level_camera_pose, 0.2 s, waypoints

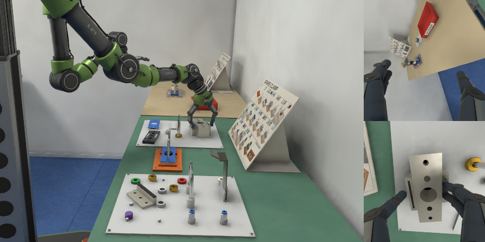R 106 428 1437, 0 100 0, -98 0 -19, 72, tips 0 -45 145, 12 45 146, -12 44 147. L -213 256 1802, 55 50 67, -32 87 -38, 126, tips 0 75 145, 12 -74 147, -12 -74 147. Base. Camera 1282, 1 28 96, 100 -4 0
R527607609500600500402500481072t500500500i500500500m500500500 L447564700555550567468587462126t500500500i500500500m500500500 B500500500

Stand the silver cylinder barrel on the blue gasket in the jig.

R527607609500600500402500481064t500505500i500495500m500495500
